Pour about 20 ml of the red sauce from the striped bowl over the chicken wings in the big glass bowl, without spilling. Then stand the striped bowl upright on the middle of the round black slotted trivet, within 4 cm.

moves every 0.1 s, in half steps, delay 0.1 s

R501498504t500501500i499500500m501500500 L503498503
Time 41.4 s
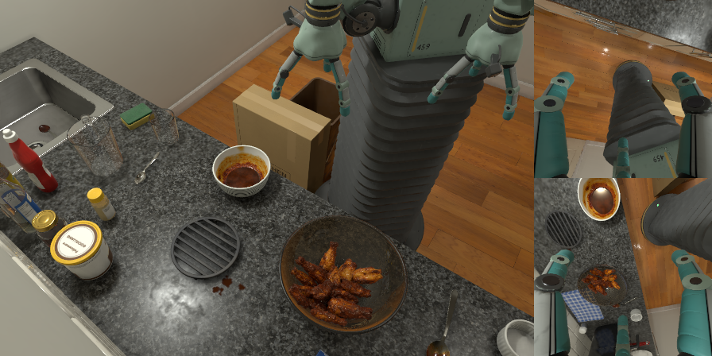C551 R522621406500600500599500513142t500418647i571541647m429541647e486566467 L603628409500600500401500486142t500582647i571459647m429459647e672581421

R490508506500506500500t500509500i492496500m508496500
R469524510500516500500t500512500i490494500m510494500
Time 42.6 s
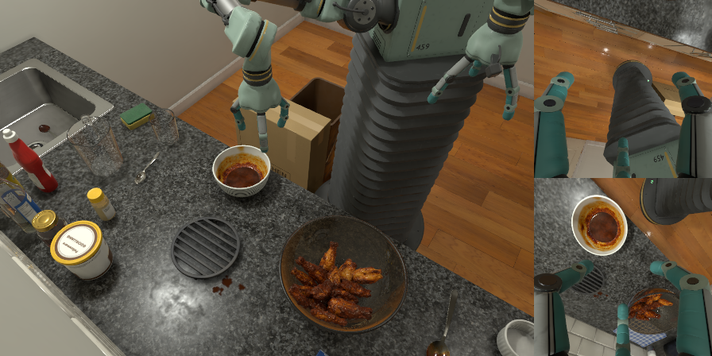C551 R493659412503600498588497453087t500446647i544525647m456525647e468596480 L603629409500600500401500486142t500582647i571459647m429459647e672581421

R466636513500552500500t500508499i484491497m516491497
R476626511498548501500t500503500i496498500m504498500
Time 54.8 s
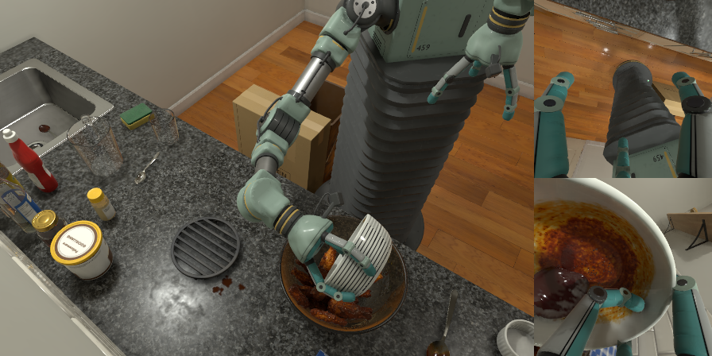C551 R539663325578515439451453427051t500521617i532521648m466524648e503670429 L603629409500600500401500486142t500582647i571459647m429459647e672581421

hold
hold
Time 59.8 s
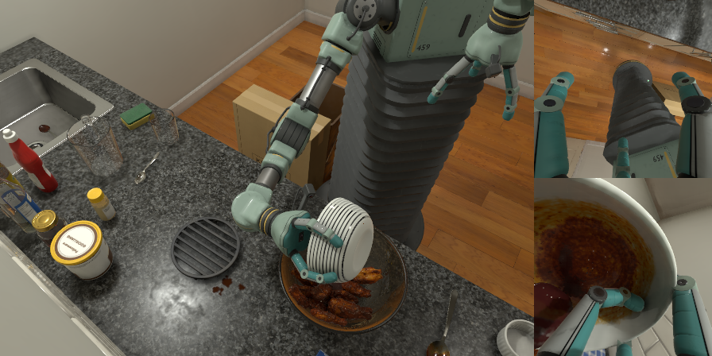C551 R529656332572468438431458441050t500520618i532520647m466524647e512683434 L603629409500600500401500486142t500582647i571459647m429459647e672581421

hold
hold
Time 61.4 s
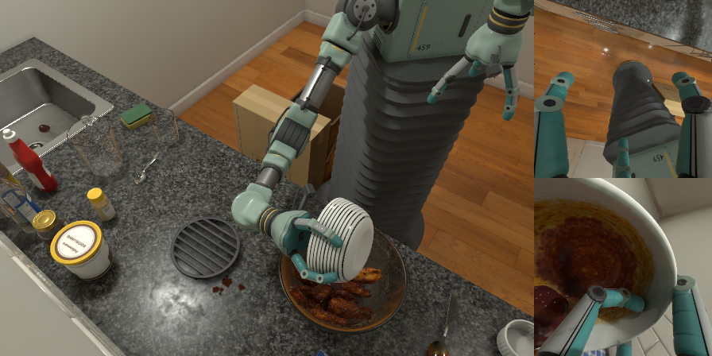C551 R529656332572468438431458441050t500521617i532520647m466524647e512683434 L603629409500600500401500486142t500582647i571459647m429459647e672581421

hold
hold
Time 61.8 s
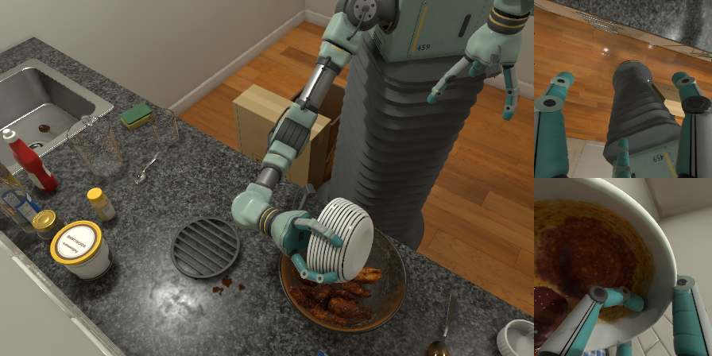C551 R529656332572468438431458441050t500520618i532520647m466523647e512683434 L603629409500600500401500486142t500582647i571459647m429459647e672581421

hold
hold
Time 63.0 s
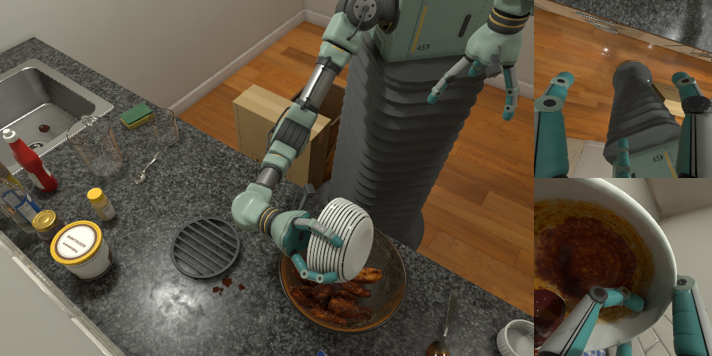C551 R529656332572468438431458441049t500520618i532520647m467523647e512683434 L603629409500600500401500486142t500582647i571459647m429459647e672581421

hold
hold
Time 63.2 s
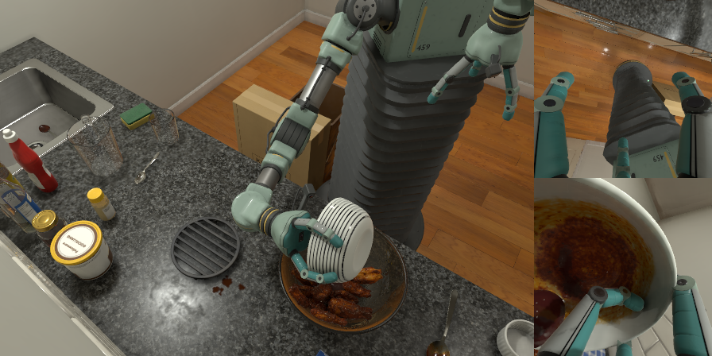C551 R529656332572468438431458441050t500520618i532520647m467523647e512683434 L603629409500600500401500486142t500582647i571459647m429459647e672581421

hold
hold
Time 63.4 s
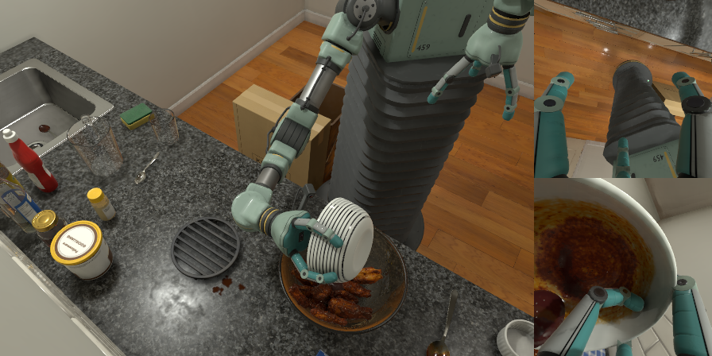C551 R529656332572468438431458441050t500520618i532520647m467524647e512683434 L603629409500600500401500486142t500582647i571459647m429459647e672581421

R508496503502504499500
R512498504503506501500
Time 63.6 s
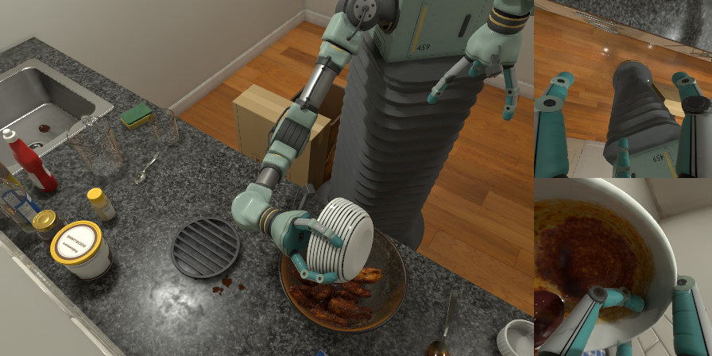C551 R529656332572468438431458441050t500520618i532520647m467524647e512683434 L603629409500600500401500486142t500582647i571459647m429459647e672581421

R513498506504506500500
R510496505503504501500
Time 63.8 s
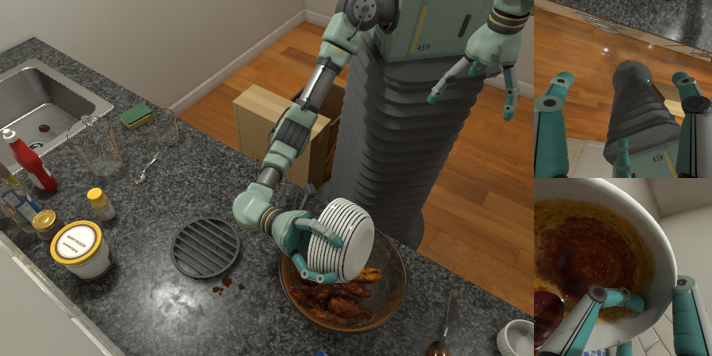C551 R530657332571469437430458442050t500521617i532520647m467524647e512684435 L603629409500600500401500486142t500582647i571459647m429459647e672581421

R508496503503502503500
hold
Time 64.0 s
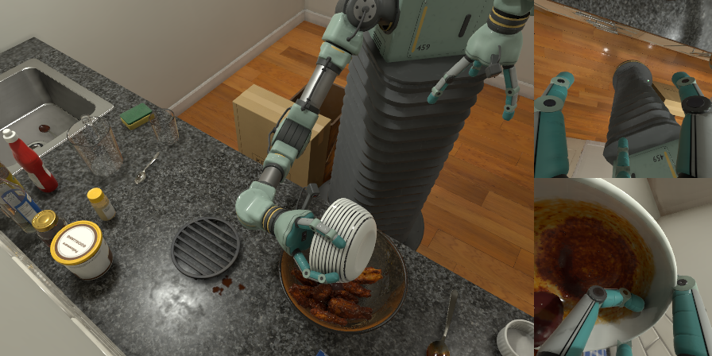C551 R531657332570470436430458442050t500521617i532520647m467524647e512685436 L603629409500600500401500486142t500582647i571459647m429459647e672581421

R504496500503500503500
R504496500
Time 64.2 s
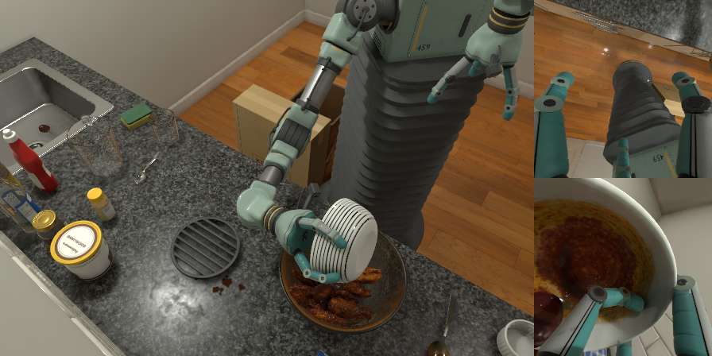C551 R531657332571471436430458442050t500520618i532520647m467523647e512685436 L603629409500600500401500486142t500582647i571459647m429459647e672581421

R506496500503500503500
R507496502
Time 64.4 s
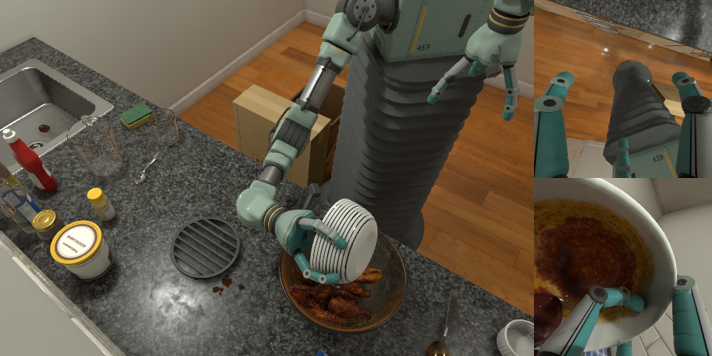C551 R531657331571472435430458442050t500520618i532520647m467523647e512684436 L603629409500600500401500486142t500582647i571459647m429459647e672581421

R507496502503500503500
R509496501504500505500
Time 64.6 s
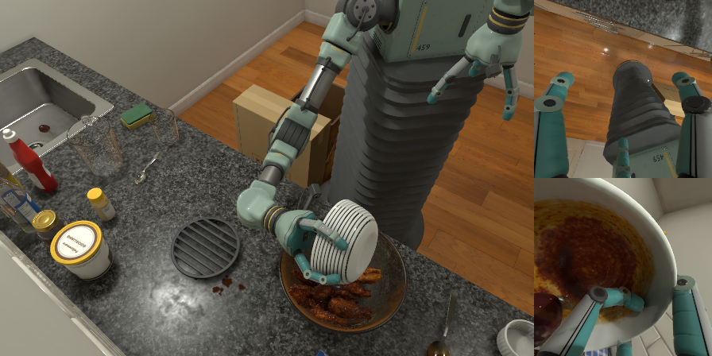C551 R531657331571473435431458442050t500520618i532520647m467524647e512684436 L603629409500600500401500486142t500582647i571459647m429459647e672581421

R517502494511500513500
R525508488517500523500
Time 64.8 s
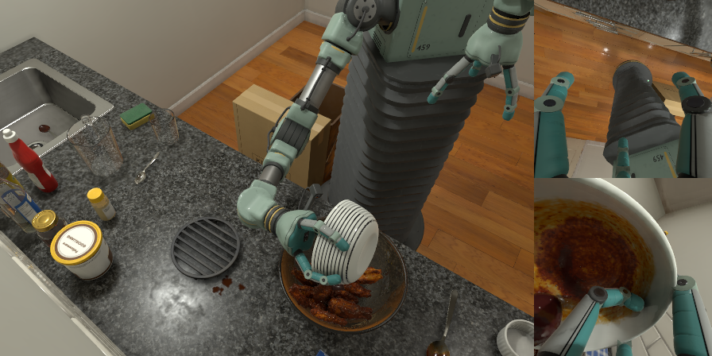C551 R532658331571474435431457441050t500520618i532520647m467524647e512684436 L603629409500600500401500486142t500582647i571459647m429459647e672581421

R532512483524500534500
R535514480527500537500
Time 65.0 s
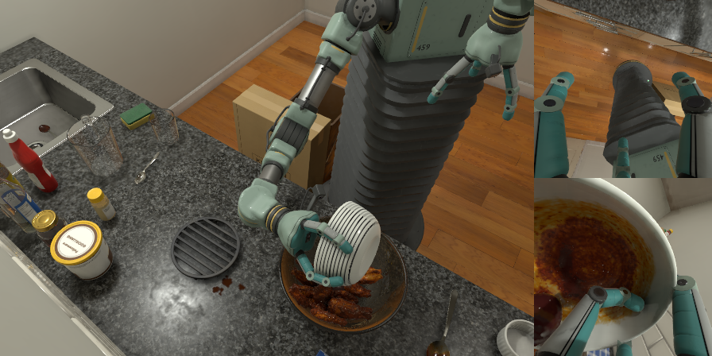C551 R534659330573480434433456440050t500520618i532520647m467524647e510683436 L603629409500600500401500486142t500582647i571459647m429459647e672581421

R533510481526500535500
R528508485523502532500
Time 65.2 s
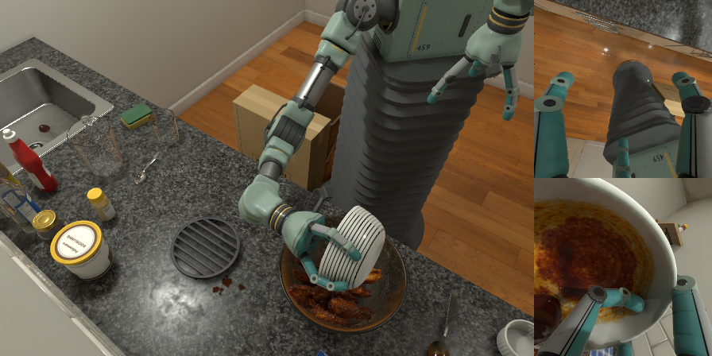C551 R536661328574492433438454437050t500521617i532520647m467524647e508680435 L603629409500600500401500486142t500582647i571459647m429459647e672581421

R518504491515502522500
R512500498
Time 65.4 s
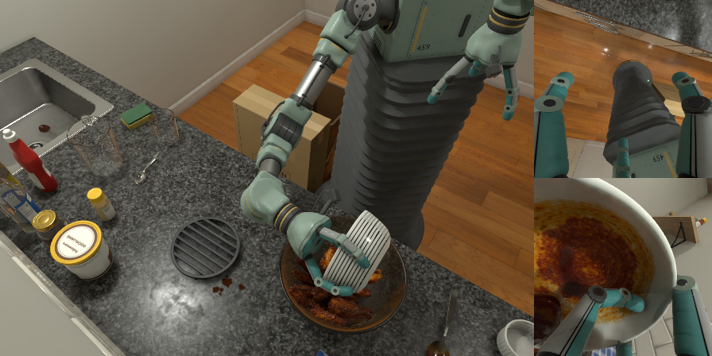C551 R539662326574503433442453433050t500521617i532520647m467524647e506677434 L603629409500600500401500486142t500582647i571459647m429459647e672581421

R505496502504500505500
hold
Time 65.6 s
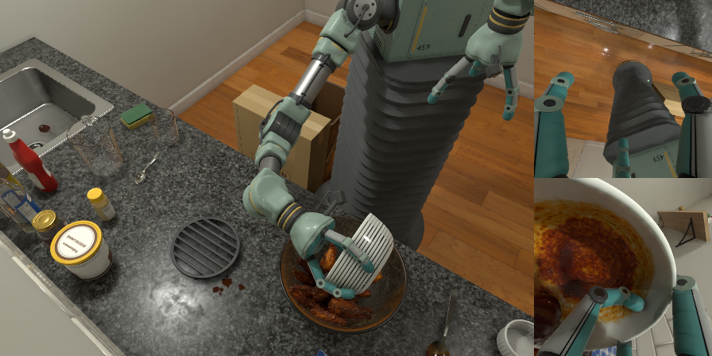C551 R539663326574509433444452432050t500520618i532520647m467524647e504676433 L603629409500600500401500486142t500582647i571459647m429459647e672581421

hold
hold
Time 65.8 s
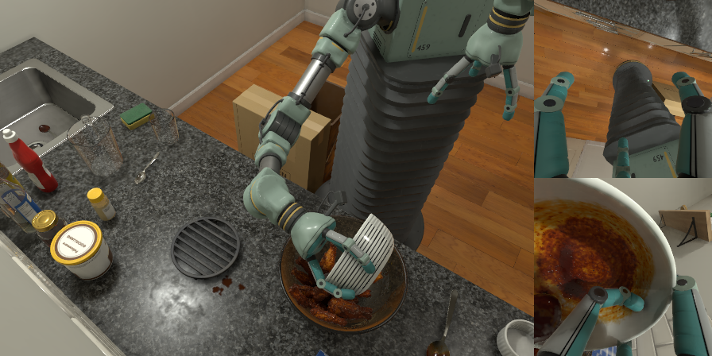C551 R540663325573510433445452432050t500520618i532520647m467524647e504675433 L603629409500600500401500486142t500582647i571459647m429459647e672581421

hold
hold
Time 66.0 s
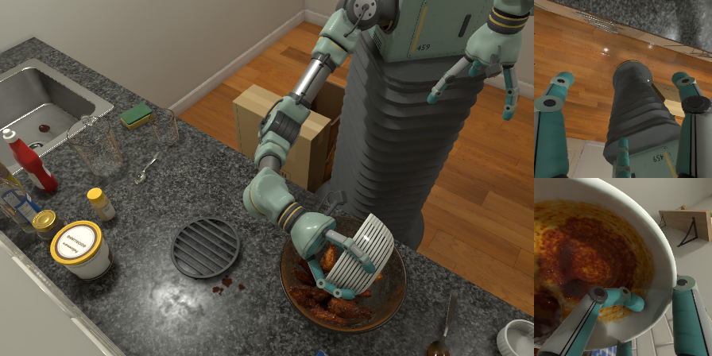C551 R540663326574510433445452432050t500520618i532520647m467524647e504675433 L603629409500600500401500486142t500582647i571459647m429459647e672581421

hold
hold
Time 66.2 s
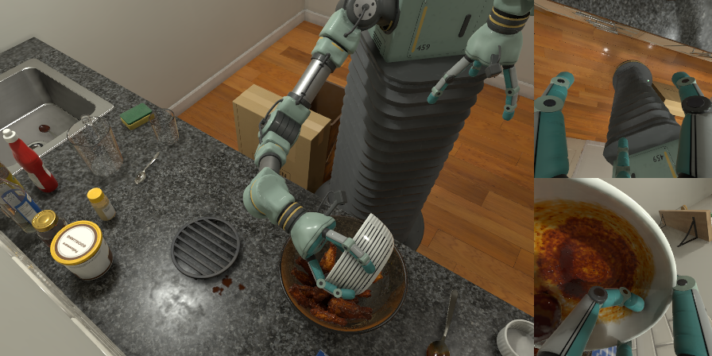C551 R540663326574510433445452432050t500521618i532520647m467524647e504675433 L603629409500600500401500486142t500582647i571459647m429459647e672581421

hold
hold
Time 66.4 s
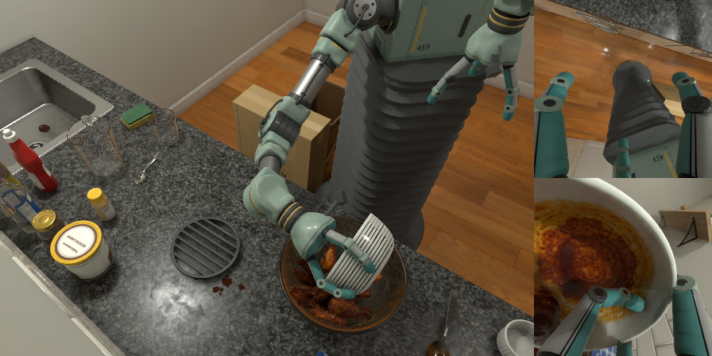C551 R540663326574510433445452432050t500521617i532520647m467524647e504675433 L603629409500600500401500486142t500582647i571459647m429459647e672581421

hold
hold
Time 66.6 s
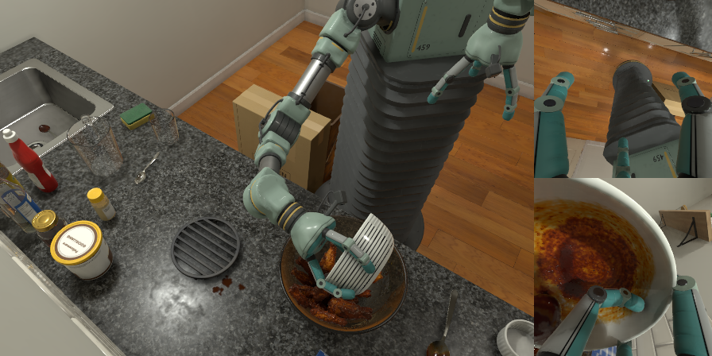C551 R540663326574510433445452432050t500521617i532520647m467524647e504675433 L603629409500600500401500486142t500582647i571459647m429459647e672581421

hold
hold
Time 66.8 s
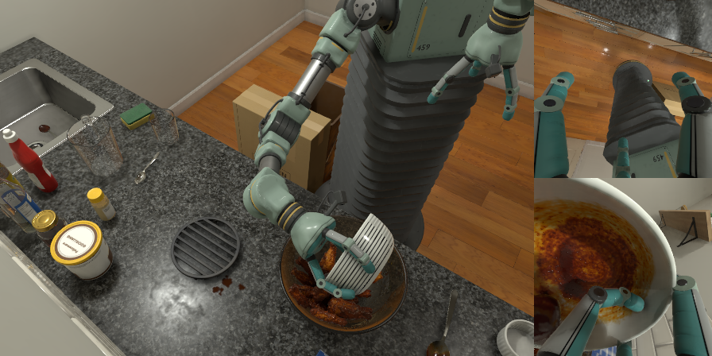C551 R540663326574510433445452432050t500520618i532520647m467524647e504675433 L603629409500600500401500486142t500582647i571459647m429459647e672581421

R483496511510500509500
R462496519519498521500
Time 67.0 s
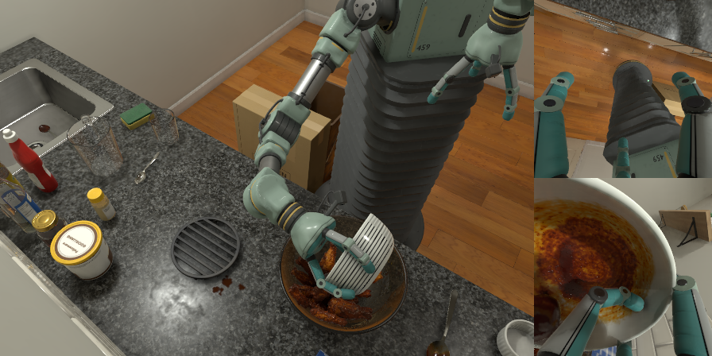C551 R540663326574510433445452432050t500520618i532520647m467524647e504675433 L603629409500600500401500486142t500582647i571459647m429459647e672581421

R434494530528496534500
R414496539536494544500
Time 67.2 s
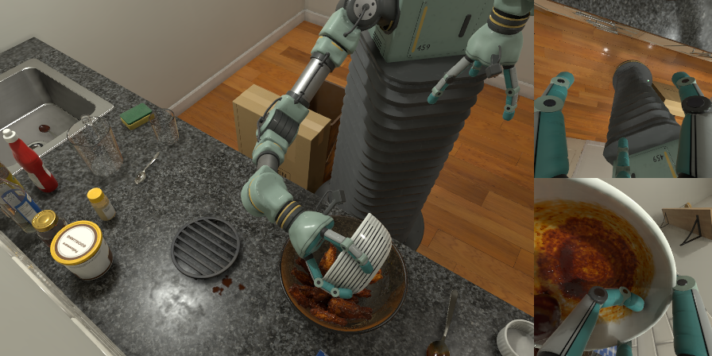C551 R538663326573515434447452430050t500520618i532520647m467524647e502673434 L603629409500600500401500486142t500582647i571459647m429459647e672581421

R399500545541492551500
R391502550542488554500
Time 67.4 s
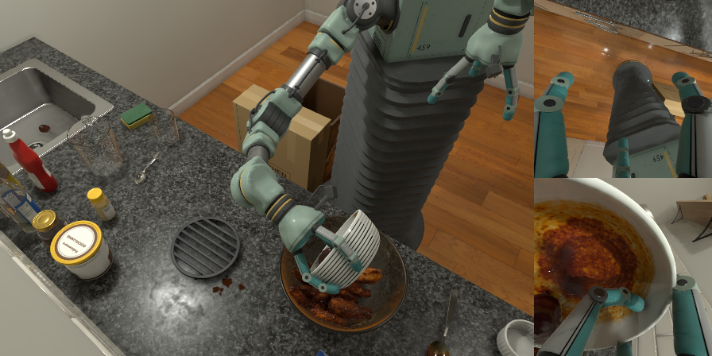C551 R532664329572529437453453425050t500521618i532520647m467524647e495666434 L603629409500600500401500486142t500582647i571459647m429459647e672581421

R385504553543484556500
R384506555541480557500
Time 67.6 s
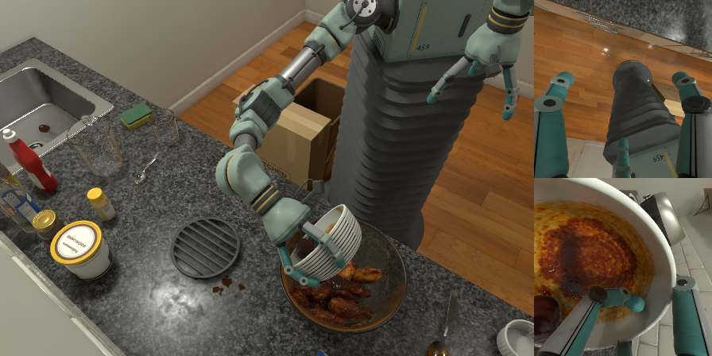C551 R523665332568546443462455419050t500521618i532521647m466524647e490657434 L603628409500600500401500486142t500582647i571459647m429459647e672581421

R381510558539478558500
R380512561537476558500
